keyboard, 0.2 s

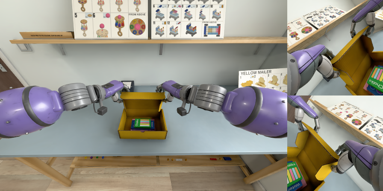R 92 285 385, -20 86 47, -45 -50 74, 26, tips 13 30 124, 21 80 126, 4 61 125, -13 66 122. L -100 286 387, 21 86 46, -46 50 -73, 29, tips 13 -25 124, 21 -73 125, 4 -64 125, -12 -64 122. Base. Head 0 36. Camera 479, 0 58 81, 100 0 0

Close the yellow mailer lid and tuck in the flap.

R> f9 s8 k3 l2 z2 thumb -1 -2 0 index 0 2 0 middle 0 3 1 L> d1 f9 s7 k3 e1 j2 z2 thumb -1 2 0 index 0 -2 0 middle 0 -2 0 ring 0 -1 0
